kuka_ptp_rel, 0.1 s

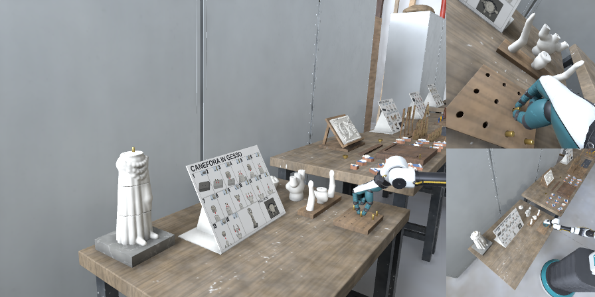R joints -2 36 89 17 -53 32, 434 -490 38, 0 0 -100, 90 -43 0, 0, tips 15 37 124, 16 55 126, 7 44 69, -10 40 62, -21 39 56. Torso joints 358. Base. Camera 523 932 585, 31 -92 -22, -95 -32 1

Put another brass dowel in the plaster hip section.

PTP_REL {A1 -0.34, A2 0.86, A3 1.34, A4 0.47, A5 -0.96, A6 0.66}
SET_middle({middle_x 0.0, middle_y 0.0, middle_z -1.7})
SET_ring({ring_x 0.1, ring_y -0.1, ring_z -1.1})
SET_little({little_x -0.7, little_y 0.0, little_z -1.1})
